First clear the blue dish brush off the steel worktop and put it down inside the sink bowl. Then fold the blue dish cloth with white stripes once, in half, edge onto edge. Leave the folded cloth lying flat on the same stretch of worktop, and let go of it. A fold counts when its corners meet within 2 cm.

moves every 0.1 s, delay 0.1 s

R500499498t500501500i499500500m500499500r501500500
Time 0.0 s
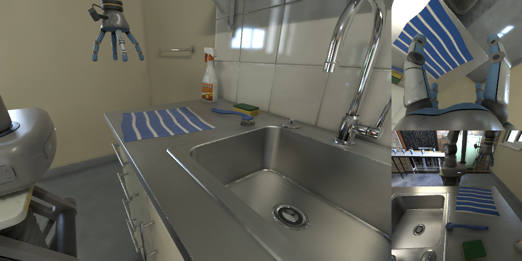C522 R435505413501600500447501585126t500427623i572500623m500572623r428500623e412434350

R505501499500499498500t500512500i488500500m500488500r512500500
R514505499501496496500
R526510500501494494500t500511499i490500499m500490499r510500499
R536515500501492491500t500507499i490500499m500490499r510500499
R542518500501490489500t500506500i489500500m500489500r511500500
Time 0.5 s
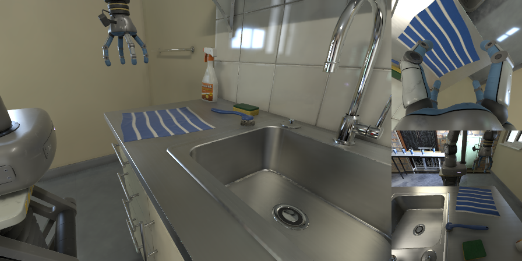C522 R446510414509600501440505580103t500442623i558500623m500558623r442500623e415435352

R545519500502489488500t500505500i488500500m500488500r512500500
R547519500502488487500t500505500i488500500m500488500r512500500
R547520500502488487500t500506500i488500500m500488500r512500500
R546520500502489487500t500508500i489500500m500489500r511500500
R546520500502489487500t500509500i495500500m500495500r505500500
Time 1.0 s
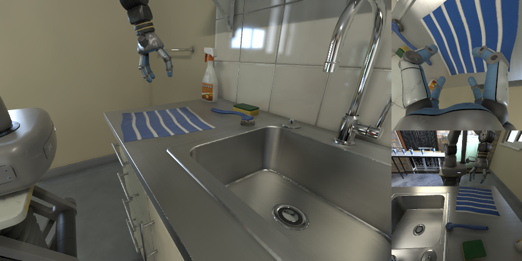C522 R469520416528596508428515567080t500449623i543500623m500543623r457500623e421439355

R547519500502489487500t500509500i496500500m500496500r504500500
R547519500502489487500t500510500
R547520500502489486500t500507499i486500497m500486497r514500497
R547520500502488486500t500504500i499500500m500499500r501500500
R546519500502488487500t500509498i487500497m500487497r513500497
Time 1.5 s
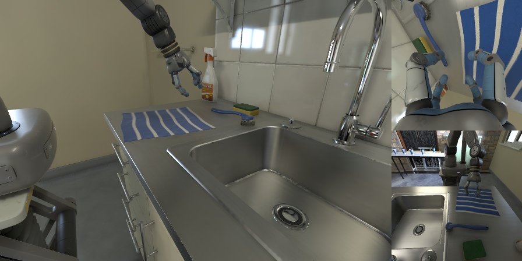C522 R498532418548585521420533550055t500463623i531500622m500531622r469500622e433449360

R546519500502489488500t500500501i505500501m500505501r495500501
R542517500502490489500i505500501
R535514500502492490500t500496501
R525510499501494492500
R516505499501496495500
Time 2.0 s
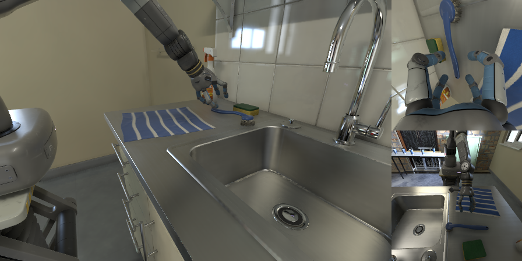C522 R518541420558576531420546538059t500463623i536500623m500535623r465500623e443459361

R509501499501498497500
hold
hold
hold
hold
hold
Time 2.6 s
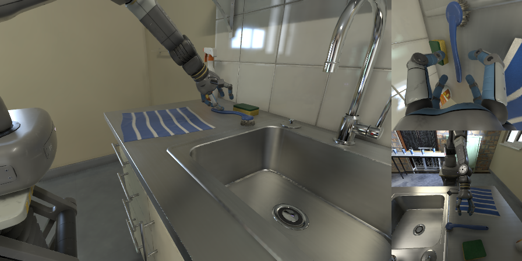C522 R521542420559573533420548536060t500463623i536500623m500536623r464500623e445463361

R499498498
R499497498
hold
hold
R501500499
R507507502
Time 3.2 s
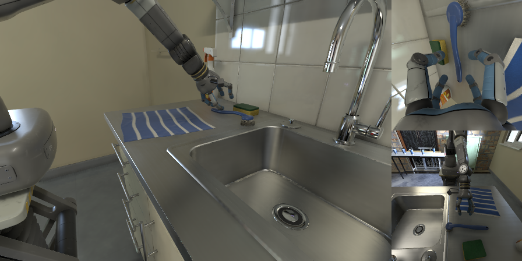C522 R521542420559573533420548536060t500463623i536500623m500536623r464500623e445463361

R514514506
R518517508
R518517509
R515513506
R511509504
